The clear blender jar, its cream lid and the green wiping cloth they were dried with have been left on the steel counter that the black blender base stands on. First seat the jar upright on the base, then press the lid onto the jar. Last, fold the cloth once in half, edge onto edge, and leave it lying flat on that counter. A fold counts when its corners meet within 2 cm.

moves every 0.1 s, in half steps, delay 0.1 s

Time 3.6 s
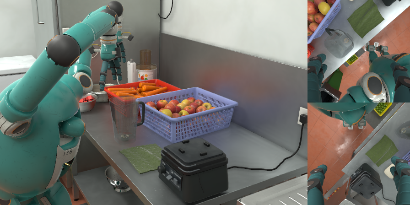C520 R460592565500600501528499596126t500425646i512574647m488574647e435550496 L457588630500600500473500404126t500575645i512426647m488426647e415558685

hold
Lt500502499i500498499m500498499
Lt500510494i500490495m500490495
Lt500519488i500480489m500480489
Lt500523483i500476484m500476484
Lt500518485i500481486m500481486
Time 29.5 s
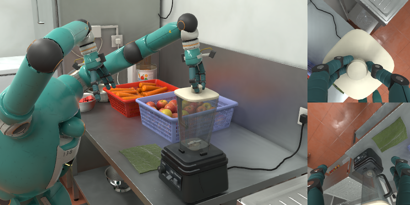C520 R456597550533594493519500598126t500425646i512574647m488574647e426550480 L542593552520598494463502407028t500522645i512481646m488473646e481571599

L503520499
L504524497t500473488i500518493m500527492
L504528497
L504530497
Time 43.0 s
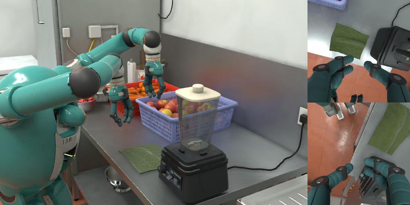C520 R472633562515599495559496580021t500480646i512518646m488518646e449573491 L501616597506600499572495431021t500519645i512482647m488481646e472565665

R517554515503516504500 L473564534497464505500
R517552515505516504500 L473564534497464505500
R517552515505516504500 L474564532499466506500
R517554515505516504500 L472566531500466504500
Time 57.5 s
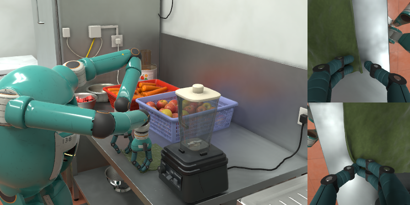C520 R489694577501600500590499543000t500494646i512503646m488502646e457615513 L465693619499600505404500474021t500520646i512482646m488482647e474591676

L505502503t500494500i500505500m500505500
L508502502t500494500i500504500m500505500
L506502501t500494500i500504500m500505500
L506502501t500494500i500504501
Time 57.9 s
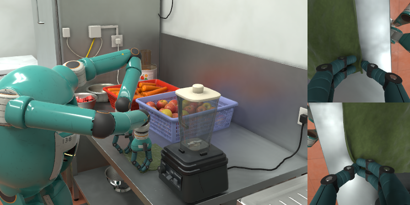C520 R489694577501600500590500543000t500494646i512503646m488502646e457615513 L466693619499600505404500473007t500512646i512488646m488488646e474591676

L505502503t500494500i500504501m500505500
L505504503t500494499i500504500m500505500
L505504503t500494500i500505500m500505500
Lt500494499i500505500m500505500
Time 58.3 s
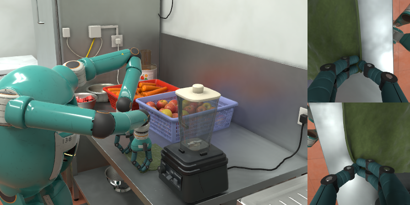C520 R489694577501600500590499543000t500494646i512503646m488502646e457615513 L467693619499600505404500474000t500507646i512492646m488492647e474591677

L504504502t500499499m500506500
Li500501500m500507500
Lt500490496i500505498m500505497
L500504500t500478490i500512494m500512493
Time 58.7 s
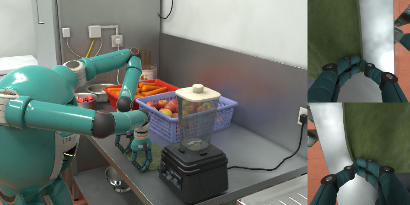C520 R489694577501600500590499543000t500494646i512503646m488502646e457615513 L468693620499600505404501474000t500509647i512495647m488496648e473591677

Lt500469482i500519489m500520488
Lt500468480i500522488m500523487
Lt500470480
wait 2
R504498500 L503496504
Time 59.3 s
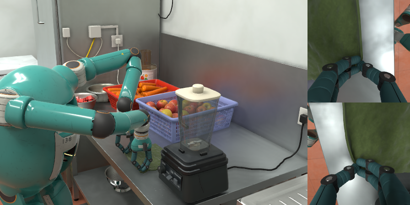C520 R489694577501600500590499543000t500494646i512503646m488502646e457615513 L467693619499600505404500474000t500504646i512496646m488495647e474591677

R506490501 L506488505498500499500
R509480504i500479488 L511478505496500498500
R513472506 L513472506495500497500
R511474505 L510476507
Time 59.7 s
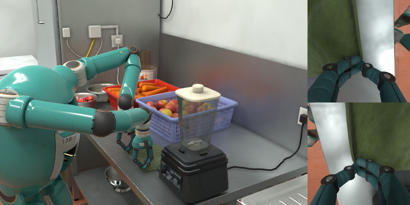C520 R490690578501600500590500543000t500494646i512503646m488502646e457614513 L469689620500600503404501473000t500504646i512496646m488495647e471589679

R506482505 L506484505498500499500
R504492502 L504492502
hold
hold
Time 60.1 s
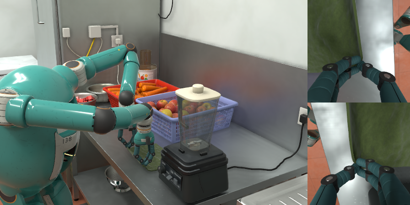C520 R492687579500600500590500543000t500494646i512503646m488502646e457611514 L471686621501600502404501473000t500504646i512496646m488495647e468586682

hold
R502488501 L504488502
R507474503501500498500 L507472503501500498500
R518458509503500495500 L517456510501500494500
R528448516502500492500 L530448517503500490500
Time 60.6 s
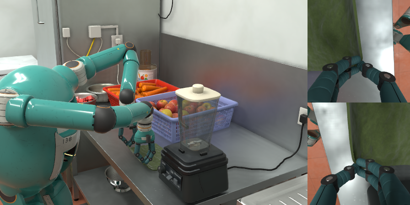C520 R492684579501600500590499543000t500494646i512503646m488502646e457610514 L471683622501600502404502473000t500504646i512496646m488495647e466585683

R542452523502500486500 L546454524504500487500
R553468528504500482500 L555470529507500486500
R561488529505500480500 L562490532506500483500
R563508530506500478500 L562510532507502481500
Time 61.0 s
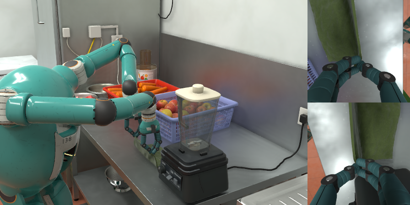C520 R501675583511599502590489542000t500495646i512503646m488502646e458605518 L481673626511599505404511473000t500504646i512496646m488495647e460581688

R557528530504502478500e498514537 L557530530508502479500
R550544526504502478500e495522533 L549542523505500480500e515514492
R536550517504500482500e494530522 L534550516503500484500e519516487
R523548511502500486500e494530513 L522548510504502487500
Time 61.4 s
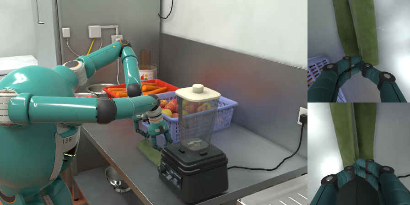C520 R514680590526596505587474541000t500495646i512503646m488502646e457608527 L493679633524597509407526475000t500504646i512496646m488495646e461583688

R513544506503500490500e497526507 L510542507503500490500
R505532503503500493500 L505532504501500494500
R503514499 L502516501
hold
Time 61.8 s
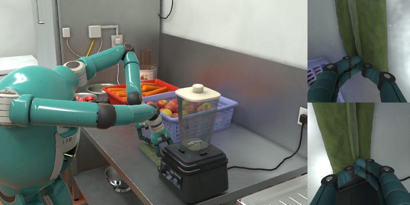C520 R518688592534594507585466541000t500495646i512503646m488502646e456614529 L497688635532594511409534476000t500504645i512496646m488495646e465587686

L500500500
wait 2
Rt500525484i500483490m500483490 Lt500476484i500518490m500519489
Rt500509493i500496496m500496496 Lt500491493i500504496m500505495
Rt500491499i500512500m500512500 Lt500511499i500489500m500490500
Rt500484500i500517501m500517501 Lt500518501i500484501m500484501
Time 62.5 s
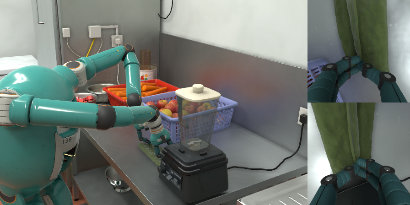C520 R518689591534594507585466541000t500494645i512504645m488504645e456614528 L497688635532594511409534476000t500504645i512495645m488495646e465588686

Rt500482501i500518502m500518502 Lt500520502i500483502m500483502
Rt500489501i500511501m500511501 Lt500513501i500489501m500489501
Rt500496500i500504500m500504500 Lt500504500i500496500m500496500
Lt500499500m500500499
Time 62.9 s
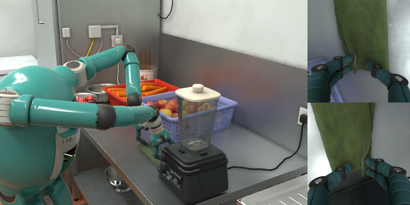C520 R518689591534594507585466540026t500478645i512521647m488521647e456614528 L497688635532594511409534476027t500523646i512479647m488479647e465588686

Rt500501500i500499500 Li500501500m500501500
Rt500502500i500498500m500498500 Lm500501500
R499496502t500506499i500496499m500496499 L498496499
R497488501t500507498i500495499m500494499 L498486499
R495474497t500499500i500501500m500501500 L498474499
R491458496t500496501 L498460499
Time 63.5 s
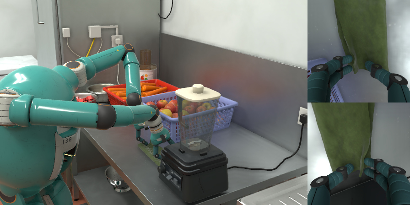C520 R518687591534594507585466541017t500483644i512517646m488517646e456612527 L497686635532594511409534476025t500521646i512479647m488479647e463586687

R483444494 L504444502
R476430491 L511428505501500498500
R473426491e504446473 L513424506
R476430491 L513432506502500501500
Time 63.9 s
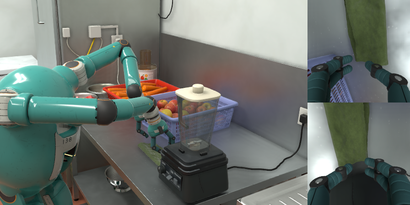C520 R514676590535594508585465540024t500479645i512520646m488520646e458606522 L498675635533594511409534476025t500521646i512479647m488480647e458582690

R481448493497500501500 L511448505
R487468496 L507466503
R495482497 L505480503
R498494499
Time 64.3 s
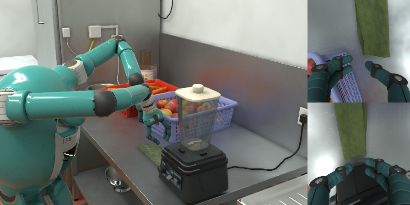C520 R510664589534594507585466541024t500479645i512520646m488520646e458597518 L500663636532594511409534476025t500521646i512479647m488480647e453579692

hold
hold
hold
hold
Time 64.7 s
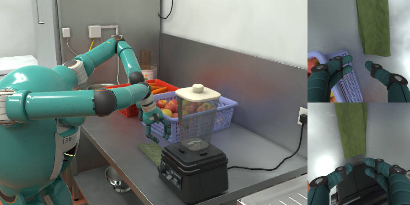C520 R510663589534594507585466541024t500479645i512520646m488520646e458597518 L500662636532594511409534476025t500521646i512479647m488480647e453579692

hold
hold
hold
hold
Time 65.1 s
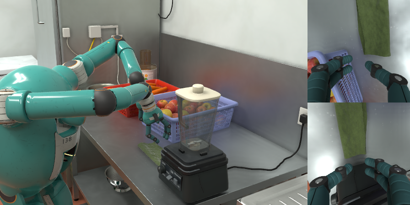C520 R510663589534594507585466541024t500479645i512520646m488520646e458597518 L500662636532594511409534476025t500521646i512479647m488480647e453579692

done
